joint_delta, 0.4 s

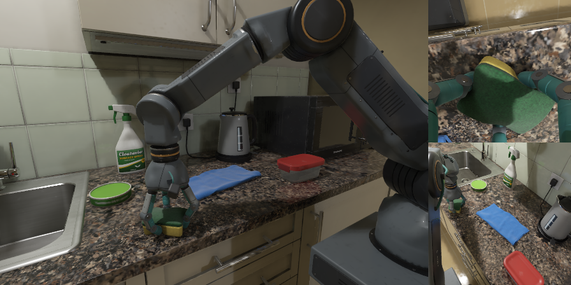R joints -59 38 86 -18 66 -11, 342 474 19, 0 0 -100, 62 79 0, 48, tips 0 -33 145, 28 16 145, -28 16 145. Torso joints 470. Camera -73 582 297, 86 -47 -22, -48 -88 -2

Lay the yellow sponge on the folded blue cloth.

R513464477476572463480t500509498i489494497m510494497
